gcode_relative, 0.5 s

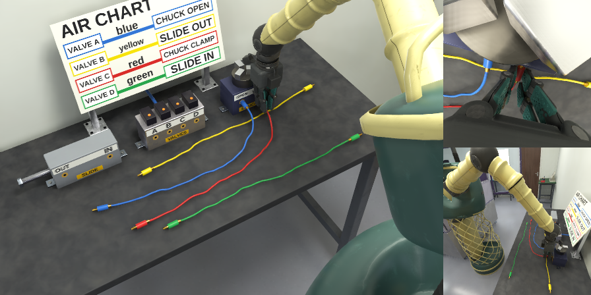R 762 -598 50, 0 0 -100, -30 -96 0, 13. Base. Camera 60 306 1131, 46 -47 -75, -73 -69 -2

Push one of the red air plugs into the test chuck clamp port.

G91 G1 X-5.9 Y1.1 Z0.1 A0.0 B0.0 C0.0 S0.3
